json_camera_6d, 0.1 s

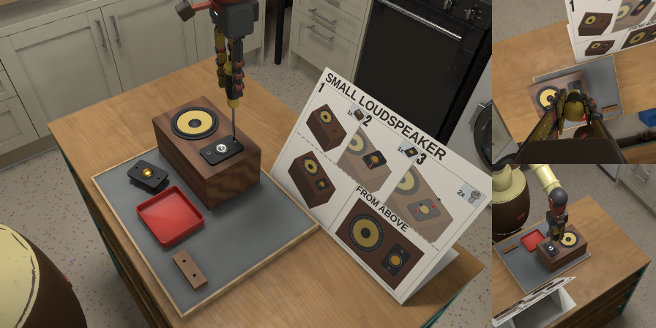R -25 -162 830, 1 68 74, 39 68 -63, 30. Camera 803, 0 -67 -74
{"arm": {"position": [-0.025, -0.162, 0.830], "rotation": [0.921, -0.292, 0.258, 0.389, 0.675, -0.626], "gripper": 0.030}}

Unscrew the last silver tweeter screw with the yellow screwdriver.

{"arm": {"position": [-0.026, -0.161, 0.833], "rotation": [0.597, -0.595, 0.539, 0.802, 0.444, -0.399], "gripper": 0.021}}
